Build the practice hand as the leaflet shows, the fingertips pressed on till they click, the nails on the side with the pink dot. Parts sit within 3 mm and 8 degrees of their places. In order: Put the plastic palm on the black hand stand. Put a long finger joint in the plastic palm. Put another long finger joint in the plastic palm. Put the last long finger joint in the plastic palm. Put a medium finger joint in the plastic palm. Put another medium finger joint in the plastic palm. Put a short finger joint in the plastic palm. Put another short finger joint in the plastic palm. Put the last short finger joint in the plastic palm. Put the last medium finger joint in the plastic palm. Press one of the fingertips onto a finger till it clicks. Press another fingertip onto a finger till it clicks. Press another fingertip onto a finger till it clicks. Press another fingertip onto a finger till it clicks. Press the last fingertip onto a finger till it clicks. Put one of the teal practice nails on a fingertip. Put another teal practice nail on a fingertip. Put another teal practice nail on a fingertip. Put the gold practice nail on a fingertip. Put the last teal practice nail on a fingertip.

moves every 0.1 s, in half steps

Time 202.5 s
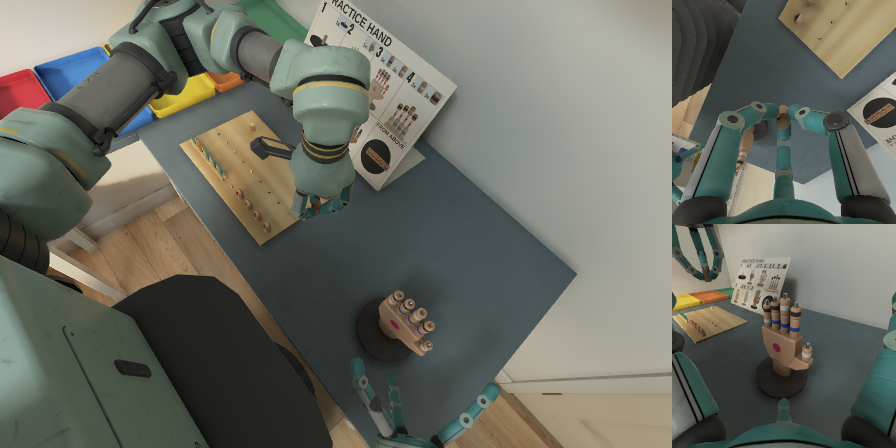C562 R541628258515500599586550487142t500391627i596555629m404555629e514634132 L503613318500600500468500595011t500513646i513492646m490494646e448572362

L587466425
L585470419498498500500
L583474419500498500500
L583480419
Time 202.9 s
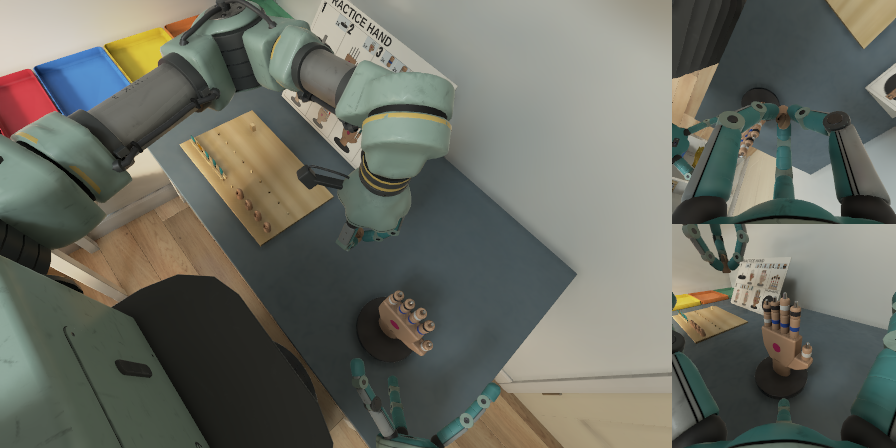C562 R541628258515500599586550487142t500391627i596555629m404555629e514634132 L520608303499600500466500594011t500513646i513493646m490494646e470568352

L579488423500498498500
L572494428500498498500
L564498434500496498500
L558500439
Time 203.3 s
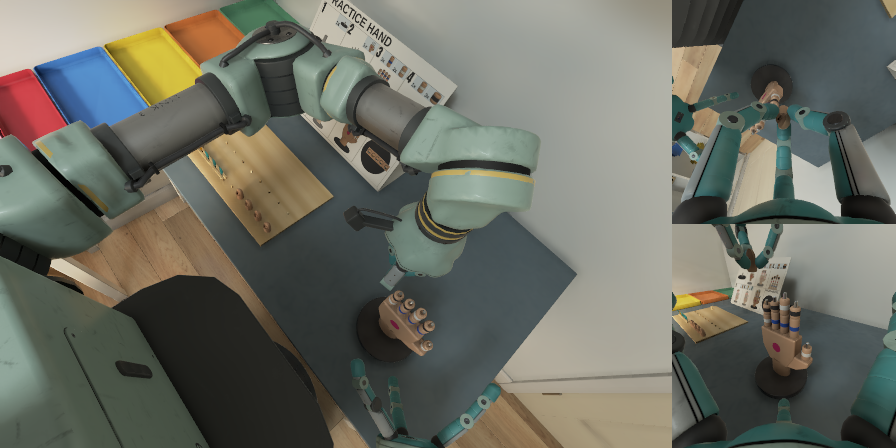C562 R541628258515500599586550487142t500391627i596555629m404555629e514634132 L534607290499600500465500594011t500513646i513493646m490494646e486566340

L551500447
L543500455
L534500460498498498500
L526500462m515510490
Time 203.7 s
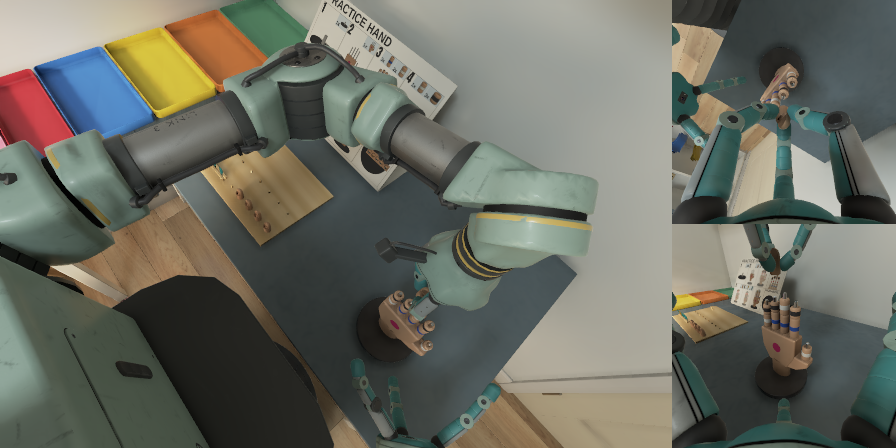C562 R541628258515500599586550487142t500391627i596555629m404555629e514634132 L543608281500600499464501593011t500513646i513493646m490494646e494565330

L520504471
L511510483
L502514494
L498514498
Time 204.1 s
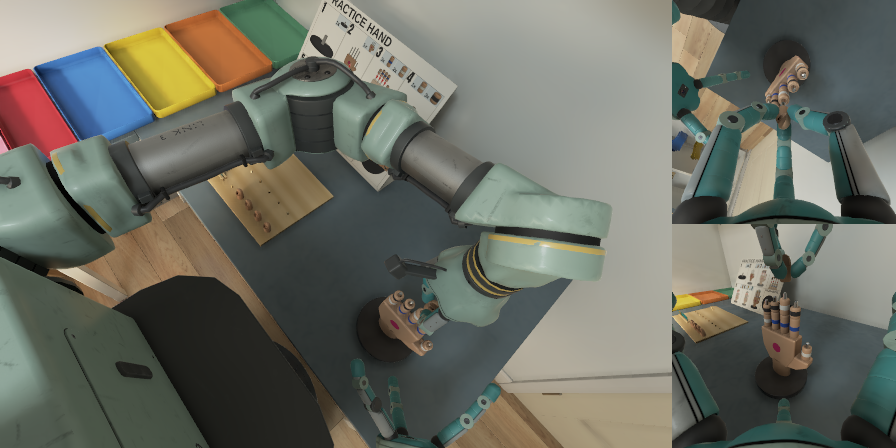C562 R541628258515500599586550487142t500391627i596555629m404555629e514634132 L545610278500600499464501593011t500513646i513493646m490494646e497566327

L496508500
hold
hold
L496498500
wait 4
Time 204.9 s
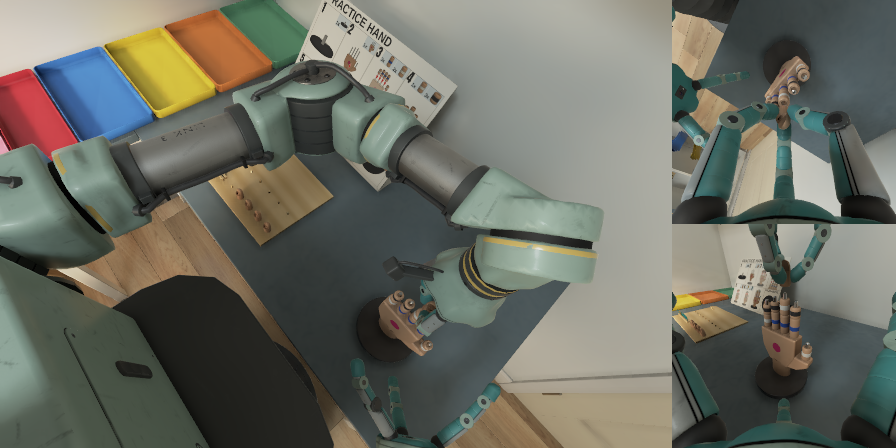C562 R541628258515500599586550487142t500391627i596555629m404555629e514634132 L545611278500600499464501593011t500513646i513493646m490494646e497568327

L494498502
L494498504
hold
hold
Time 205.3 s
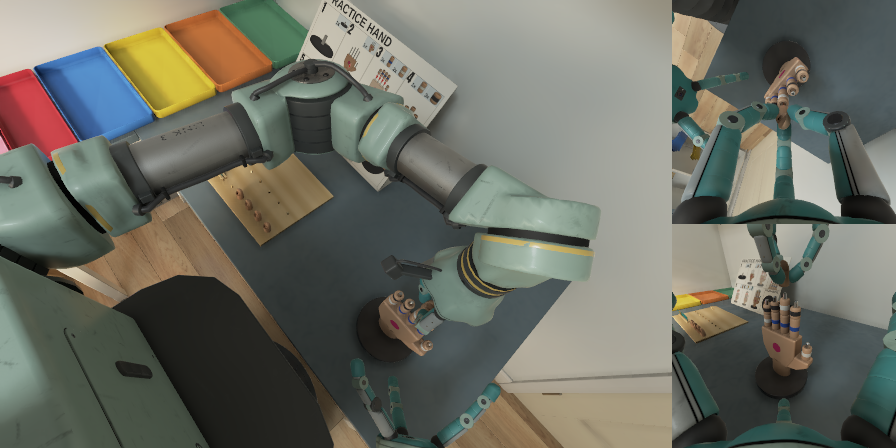C562 R541628258515500599586550487142t500391627i596555629m404555629e514634132 L544611278500600499464501593011t500513646i513493646m490494646e496568327

hold
L498498500500498500500
L498500500
L498502498500496500500
L496502498
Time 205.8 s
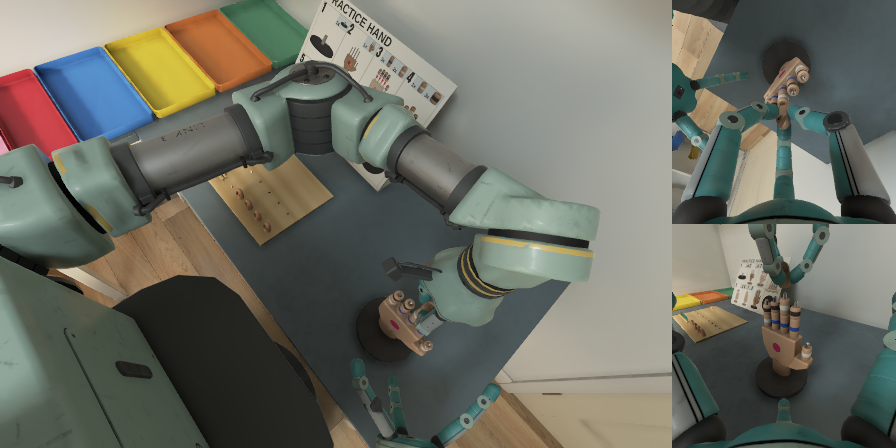C562 R541628258515500599586550487142t500391627i596555629m404555629e514634132 L545612278500600499462501593011t500513646i513493646m490494646e496568327

L498502498500496500500
L498502500
hold
hold
hold
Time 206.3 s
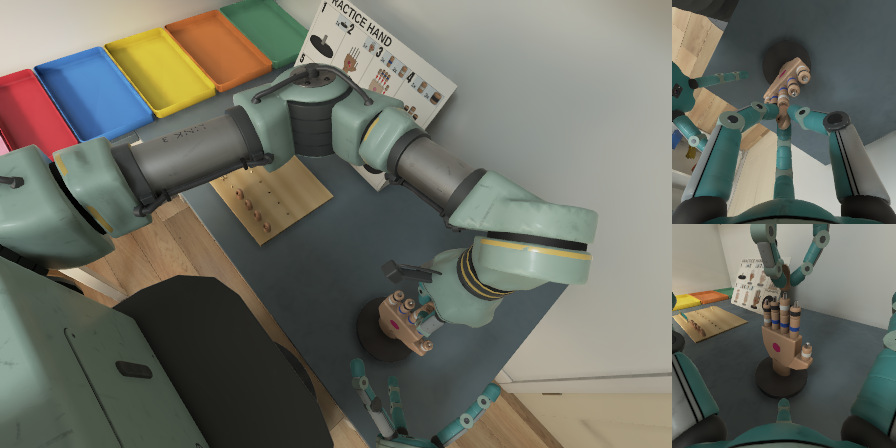C562 R541628258515500599586550487142t500391627i596555629m404555629e514634132 L545612278500600499461501592011t500513646i513493646m490494646e497569327

hold
L496500500
L496502500
L496502500
L498502500
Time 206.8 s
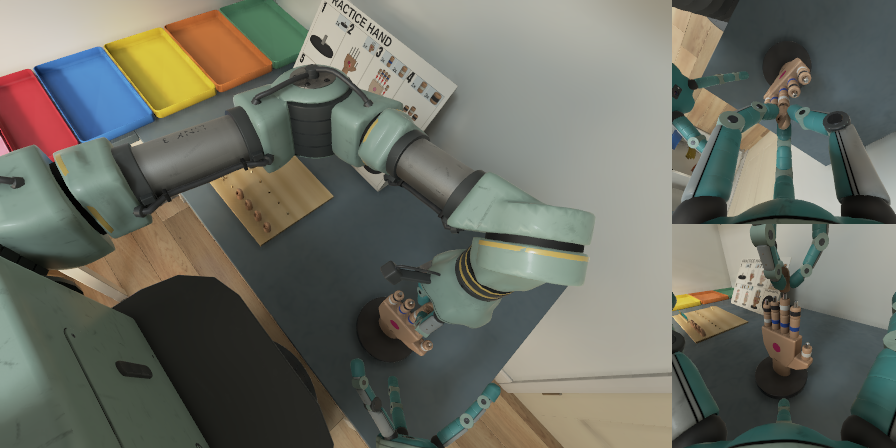C562 R541628258515500599586550487142t500391627i596555629m404555629e514634132 L545613278500600499461501592011t500513646i513493646m490494646e496569327

L498502498
L496504498
L496504500
L496504500t501485492
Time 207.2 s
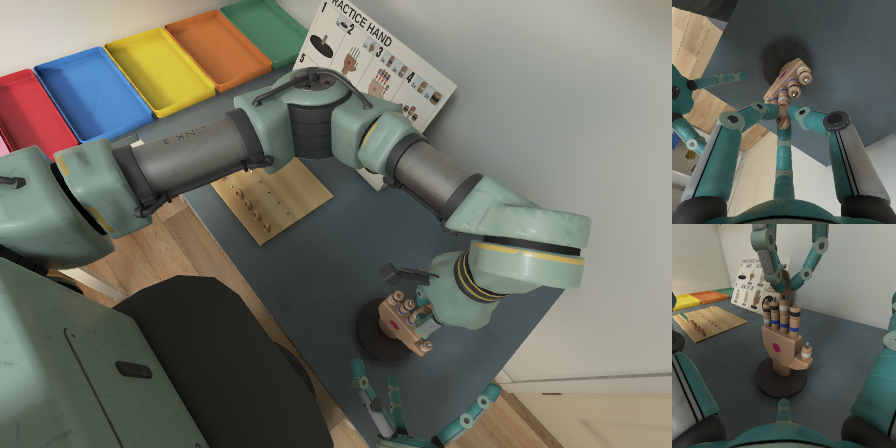C562 R541628258515500599586550487142t500391627i596555629m404555629e514634132 L545614278500600499461501592010t500513646i513493646m490494646e497570327

L498504502
L498504500
L498498500
hold
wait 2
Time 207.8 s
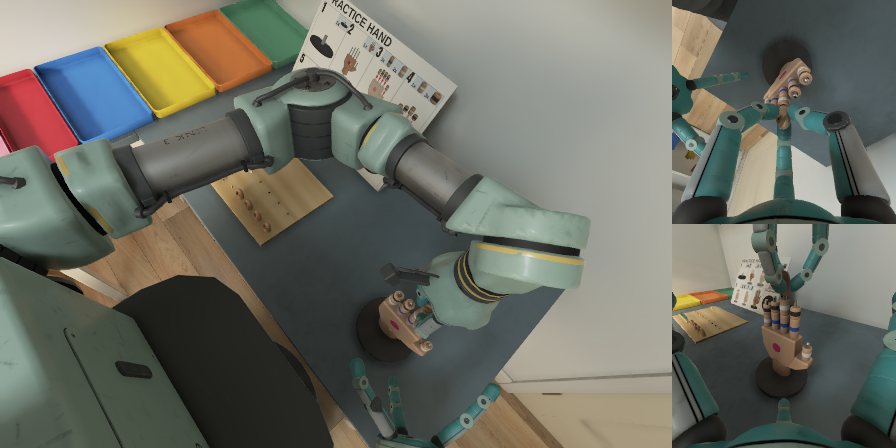C562 R541628258515500599586550487142t500391627i596555629m404555629e514634132 L545614278500600499461501592010t500513646i513493646m490494646e497570327

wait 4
L496500502t501485492m514510491
Lt501485492
L496502502t501485492
L496504502t501485492
L496506502t501485492
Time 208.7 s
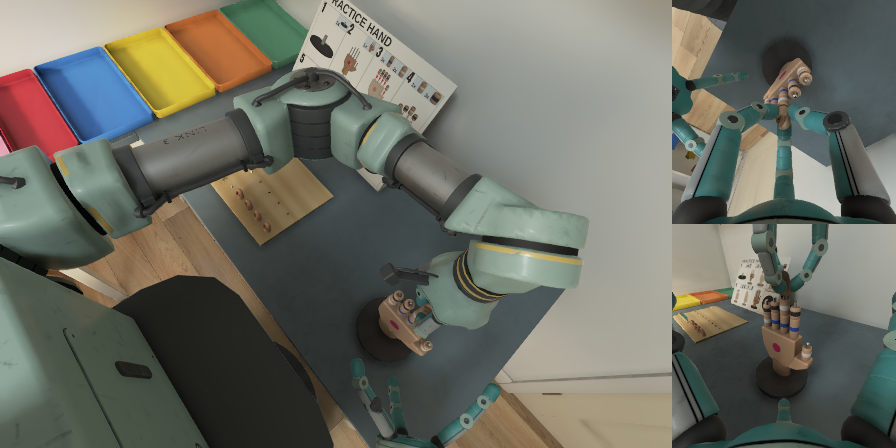C562 R541628258515500599586550487142t500391627i596555629m404555629e514634132 L545614278500600499461501592010t500513646i513493646m489495646e496570327

Lt501485492
L496506500t501485492i483512489
L496508500t501485492
Lt501485492
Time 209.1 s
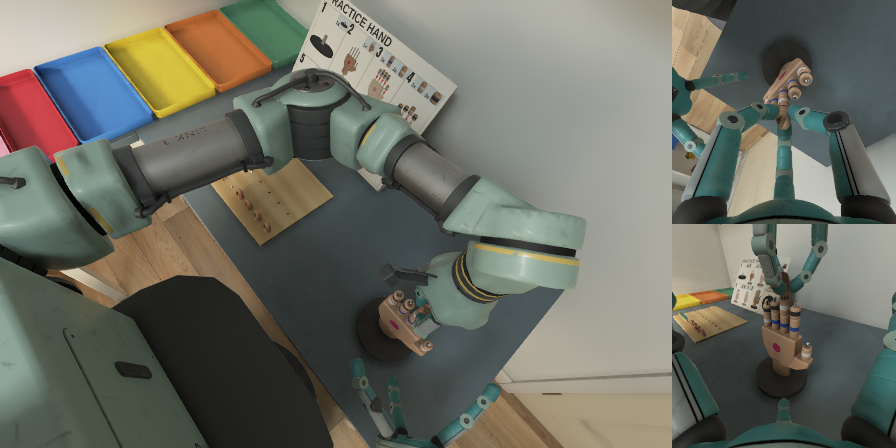C562 R541628258515500599586550487142t500391627i596555629m404555629e514634132 L545615278500600499461501592010t500513646i513493646m489495646e496571327

L498510500t501485492
Lt501485492
L498508500t501485492
Lt501485492
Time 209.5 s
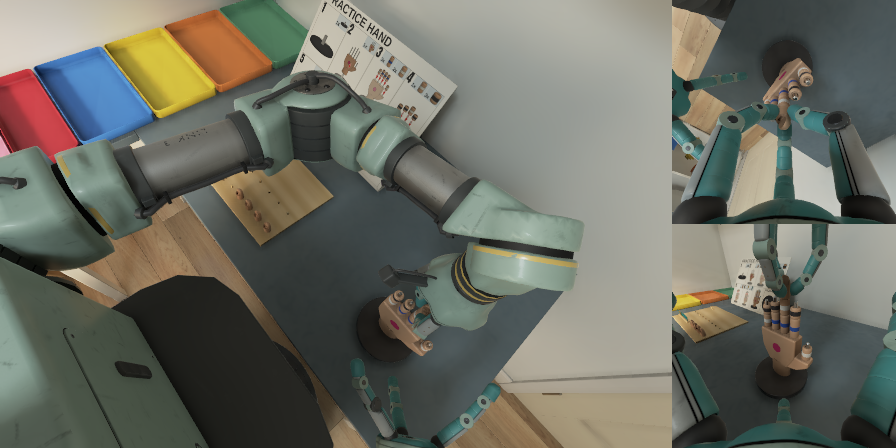C562 R541628258515500599586550487142t500391627i596555629m404555629e514634132 L545616278500600499461501592010t500513646i513493646m489495646e496571327

L496506500t501485492m514509491
L496508500t501485492
Lt501485492
Lt501485492
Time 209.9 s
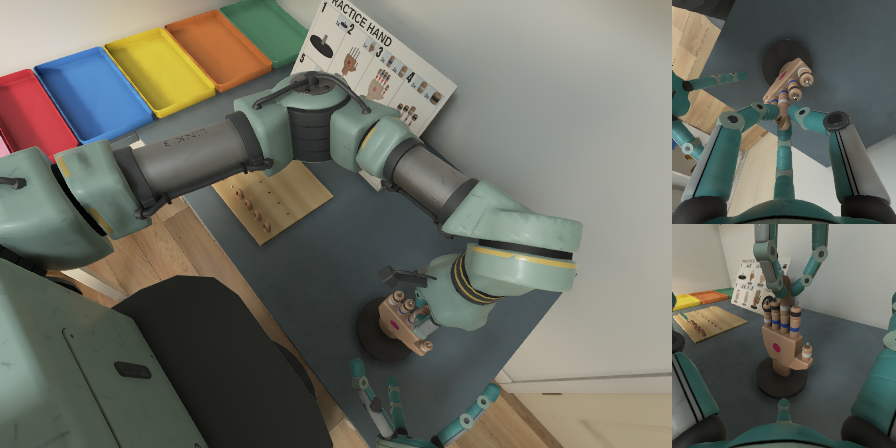C562 R541628258515500599586550487142t500391627i596555629m404555629e514634132 L545616278500600499461501592010t500513646i513493646m489495646e496571327

Lt501485492
Lt501485492
Lt501485492
Lt501485492
L496506500t501485492
L496504500t501485491
L496502500t501485491
L498500500t501485492
L496498500t501485492
L496498500t501485492
Lt501485492
Lt501485492
Lt501485492
Lt501485492
Lt501485492
Lt501485492
Lt501485492
Lt501485492
Lt501485492
Lt501485492
Lt501485492m514508492
Lt501485492
L498496500t501485492
L498494502t501485492
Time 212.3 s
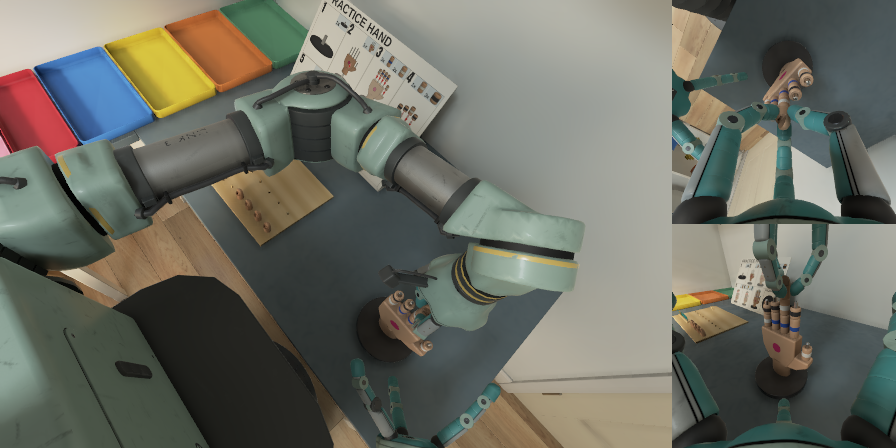C562 R541628258515500599586550487142t500391627i596555629m404555629e514634132 L545616278500600499461501592010t500513646i513493646m489494646e497571327

Lt501485492
L498492502t501485492m514509491
Lt501485492
Lt501485492
